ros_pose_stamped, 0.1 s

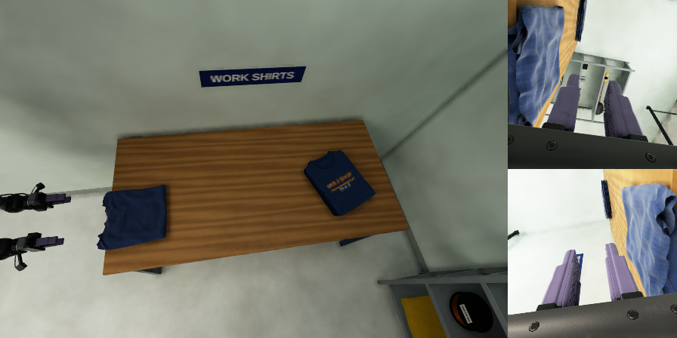R 330 -101 139, 100 -1 1, 1 0 -100, 31. L 329 96 138, 100 -1 0, 0 0 100, 30. Base. Camera 1056 -402 1271, 14 42 -89, 98 -16 8
right_pose: {position: {x: 0.3298, y: -0.1011, z: 0.1392}, orientation: {x: -0.497, y: 0.500, z: -0.503, w: 0.500}}
right_gripper: {position: 0.0312}
left_pose: {position: {x: 0.3291, y: 0.0955, z: 0.1381}, orientation: {x: 0.501, y: 0.500, z: 0.497, w: 0.502}}
left_gripper: {position: 0.0305}
base: {forward: 0.0000, left: 0.0000, turn_left: 0.000}

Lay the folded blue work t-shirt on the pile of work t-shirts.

right_pose: {position: {x: 0.3289, y: -0.1006, z: 0.1182}, orientation: {x: -0.497, y: 0.500, z: -0.503, w: 0.500}}
left_pose: {position: {x: 0.3291, y: 0.0955, z: 0.1181}, orientation: {x: 0.500, y: 0.499, z: 0.497, w: 0.503}}
